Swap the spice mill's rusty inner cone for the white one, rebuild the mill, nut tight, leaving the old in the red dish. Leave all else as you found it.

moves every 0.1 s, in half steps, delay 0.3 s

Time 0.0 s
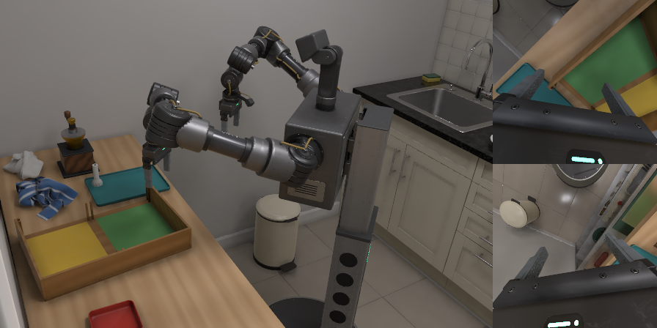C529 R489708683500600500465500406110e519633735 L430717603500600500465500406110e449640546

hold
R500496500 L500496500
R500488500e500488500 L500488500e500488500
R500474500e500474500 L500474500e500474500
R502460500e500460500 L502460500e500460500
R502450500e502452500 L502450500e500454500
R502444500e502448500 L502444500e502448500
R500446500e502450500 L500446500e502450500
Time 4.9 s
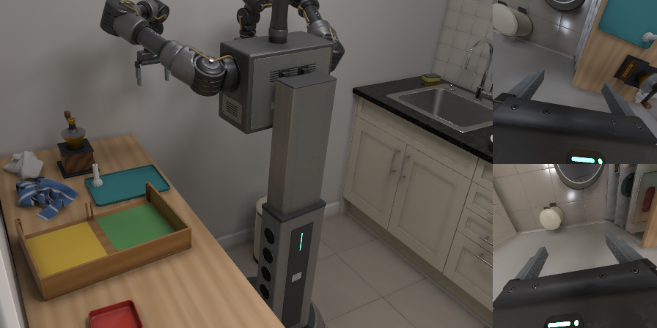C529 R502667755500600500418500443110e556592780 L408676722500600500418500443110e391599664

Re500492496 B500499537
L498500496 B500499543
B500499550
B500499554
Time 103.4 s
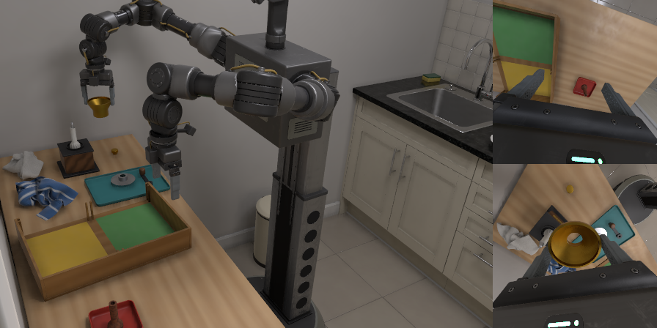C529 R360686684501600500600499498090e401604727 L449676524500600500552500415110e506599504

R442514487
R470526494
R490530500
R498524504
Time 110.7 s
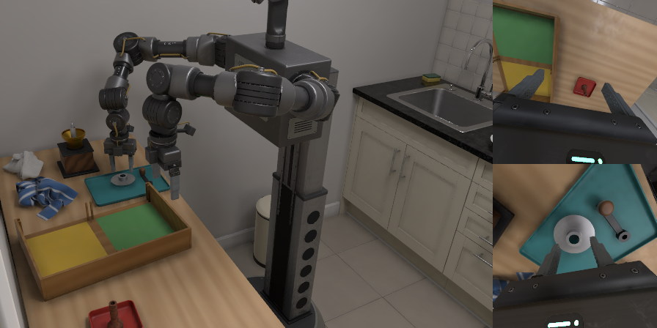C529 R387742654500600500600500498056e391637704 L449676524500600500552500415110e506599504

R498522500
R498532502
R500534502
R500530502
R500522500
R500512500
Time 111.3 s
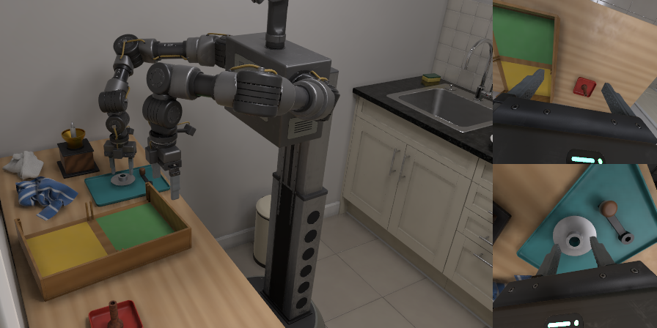C529 R387745654500600500600500498056e391640703 L449676524500600500552500415110e506599504

R500504500
hold
R500500500500500500460
R500500500500500500460
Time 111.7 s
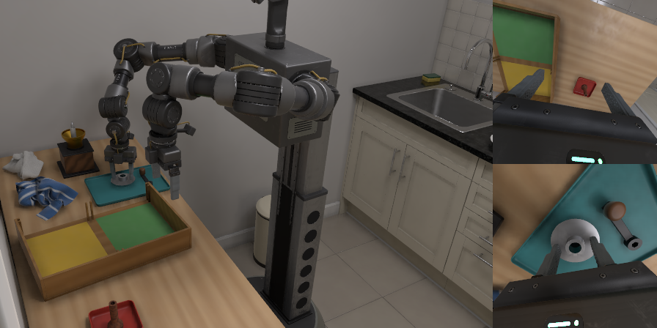C529 R387750655500600500600500498056e391643702 L449676524500600500552500415110e506599504

R500500500500500500460
R500498500500500500460
R500498500500500500490
R500498500500500500490
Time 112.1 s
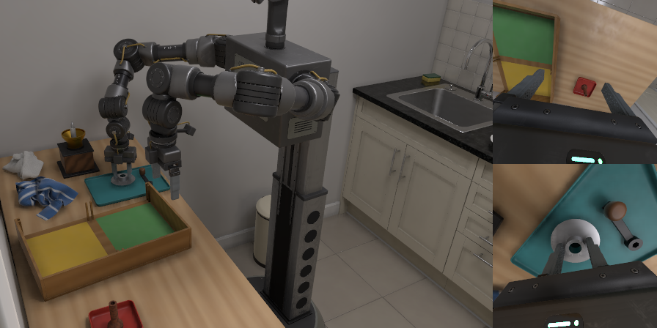C529 R387750655500600500600500498035e391643702 L449676524500600500552500415110e506599504

R500496500500500500490
R502482500
R502462500
R502428500
R500400502e498434520
R500382504e502420524
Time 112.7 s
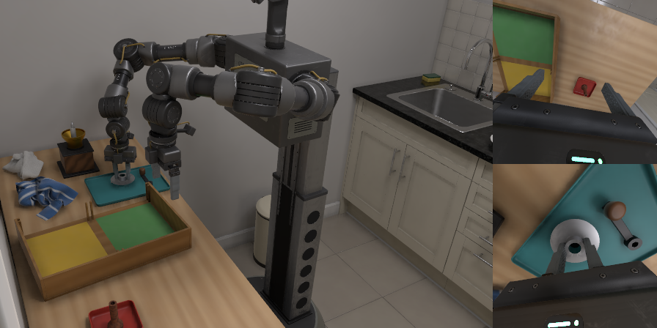C529 R387749655500600500600500498033e391642703 L449676524500600500552500415110e506599504

R498378506e506424524
R490380508500500498500e510426526
R478382510
R460392516
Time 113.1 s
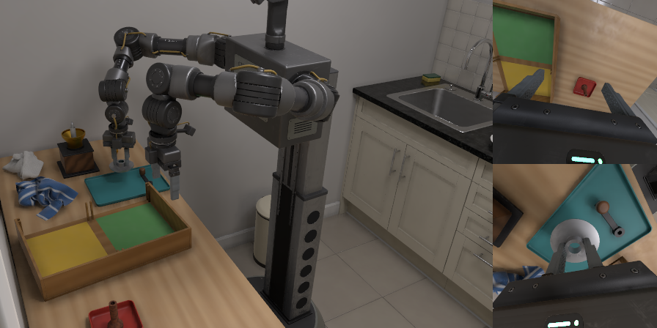C529 R386731655499600500600501498033e391631707 L449676524500600500552500415110e506600504

R440400527e516430520
R420420537e516438516
R406438545e512458510
R401462551e504484500
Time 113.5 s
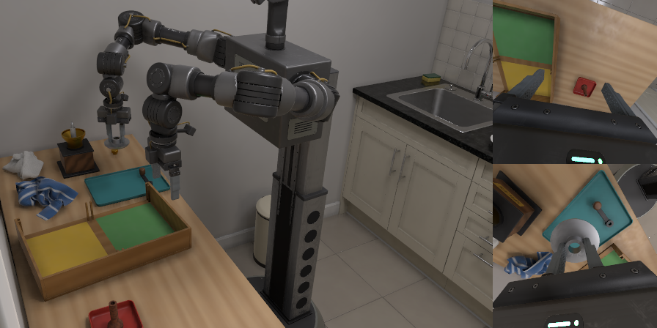C529 R382708657500600500600500498033e393617713 L449676524500600500552500415110e506600504

R395478551e498494488
R393492553e494500476
R393496551e490504460
R399500549
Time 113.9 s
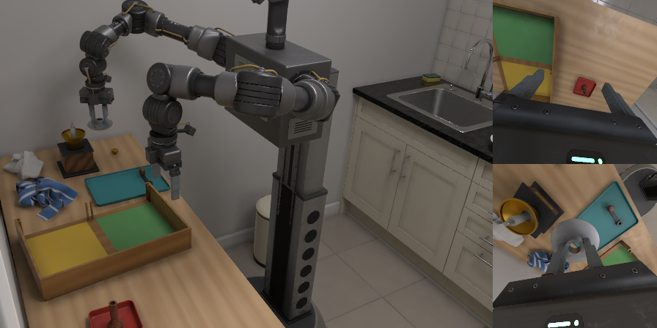C529 R365695665501600500600499498033e396609715 L449676524500600500552500415110e506599504

R408504543
R436516531
R466526518
R488530508
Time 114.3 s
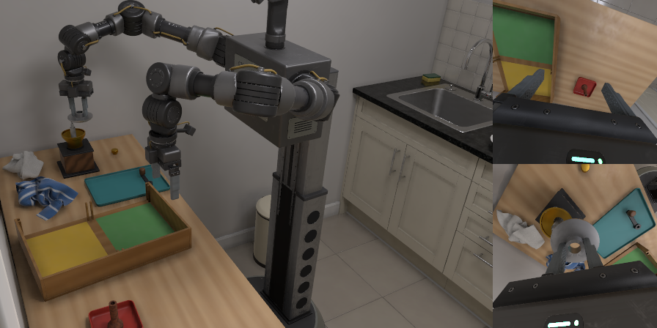C529 R344694675501600499600499498033e394609707 L449676524500600500552500415110e506599504

R498524502
R500514498
hold
hold
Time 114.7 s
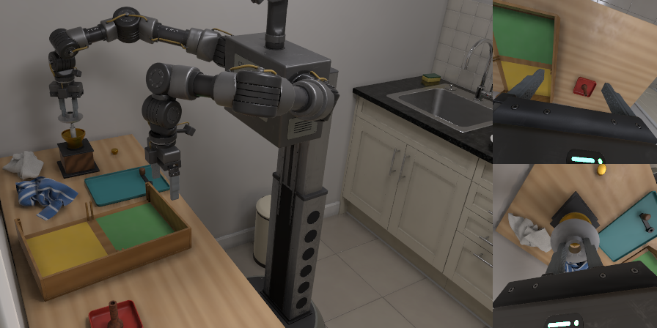C529 R335698680501600500600499498033e392614701 L449676524500600500552500415110e506599504

hold
hold
R502508504496500500500
R502516504490500500500
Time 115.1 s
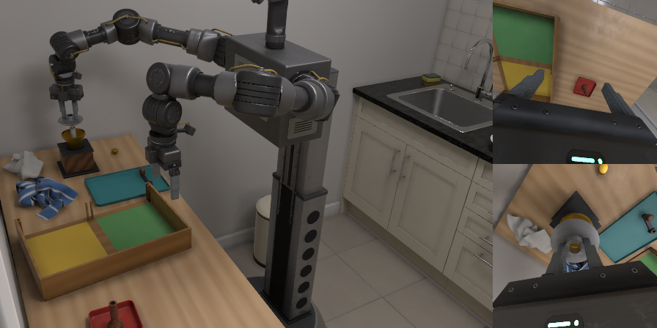C529 R335700679500600500600500498033e391615700 L449676524500600500552500415110e506599504

R502524506486500500500
R502526504484500502500
R502526504484500502500
R502522504486500500500
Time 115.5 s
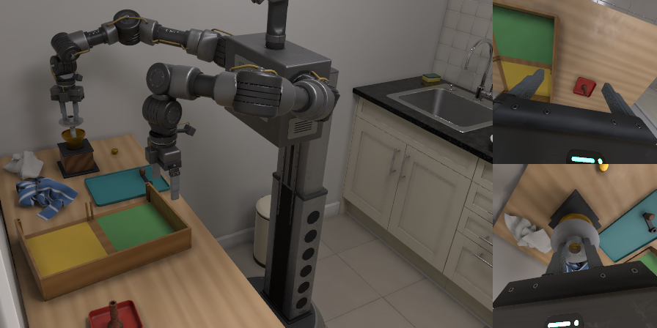C529 R335702680500600496600500498033e392616703 L449676524500600500552500415110e506599504

R502516502
R502510500
R502506498
R502502496
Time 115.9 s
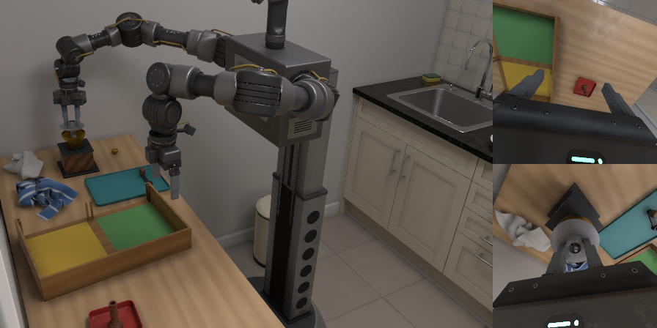C529 R335707681500599486600500498033e392620710 L449676524500600500552500415110e506599504

R500504494
hold
R500506498
R500506500
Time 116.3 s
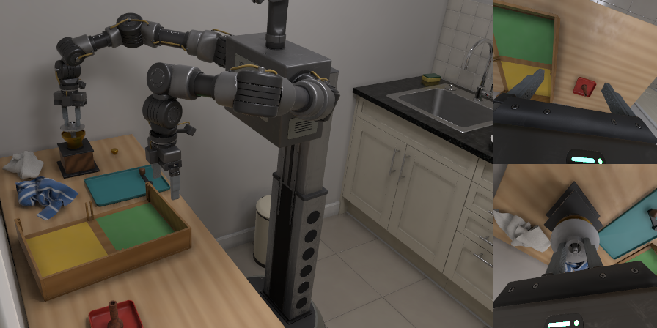C529 R336708680500599486600500498033e392621711 L449676524500600500552500415110e506599504

R500504500504500500500
R502502502506500500500
R502500502506500502500
hold
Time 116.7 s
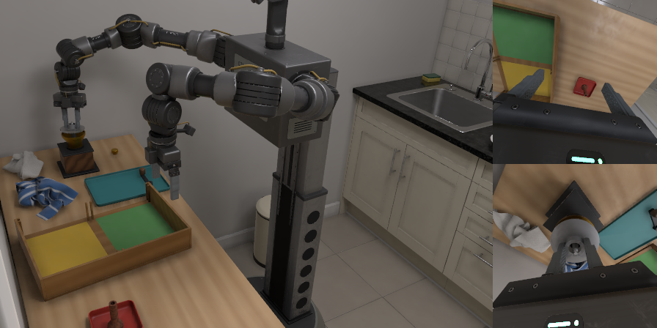C529 R335710680500599486600500498033e392622710 L449676524500600500552500415110e506599504

hold
hold
hold
R500504500508500498500
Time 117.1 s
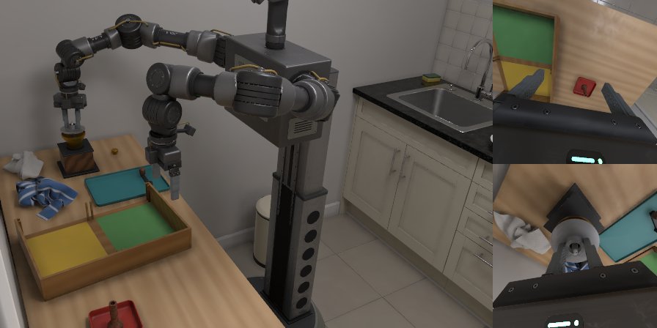C529 R336710680499599489600500498033e392622709 L449676524500600500552500415110e506599504

R502510500516500498500
R502514500518500500500
R502516500514500500500
R502514500
R502512502
